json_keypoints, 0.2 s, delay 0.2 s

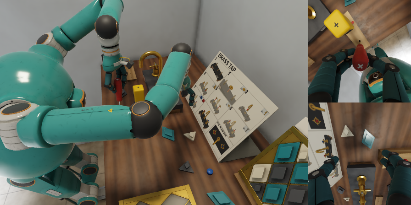R 557 -78 150, 0 0 -100, -100 -1 0, 104, tips 0 -61 146, 12 60 147, -12 60 147. L 324 -17 240, -1 0 -100, -62 -78 1, 16, tips 0 20 144, 12 -17 146, -12 -9 146. Base. Camera 342 -656 692, 15 74 -65, 98 -21 -2
{"right": {"points": [556.8, -78.4, 270.5, 618.6, -77.7, 150.5, 495.0, -79.0, 150.5], "thumb": [0.0, -60.6, 145.9], "index": [11.5, 60.2, 146.6], "middle": [-11.5, 60.0, 146.9]}, "left": {"points": [325.2, -16.1, 360.3, 313.3, -30.5, 240.4, 335.5, -2.7, 240.2], "thumb": [0.0, 19.7, 144.3], "index": [11.5, -16.6, 146.1], "middle": [-11.5, -9.5, 145.7]}, "base": [0.0, 0.0, 0.000]}

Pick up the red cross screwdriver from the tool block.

{"right": {"points": [556.9, -78.4, 270.7, 618.7, -77.7, 150.7, 495.1, -78.9, 150.7], "thumb": [0.0, -60.8, 145.9], "index": [11.5, 59.8, 146.2], "middle": [-11.5, 60.2, 146.1]}, "left": {"points": [324.9, -16.6, 352.1, 317.5, -25.3, 232.2, 330.6, -8.8, 232.0], "thumb": [0.0, -4.0, 133.5], "index": [11.5, 4.3, 137.1], "middle": [-11.5, 8.0, 137.6]}, "base": [0.0, -0.1, 0.001]}
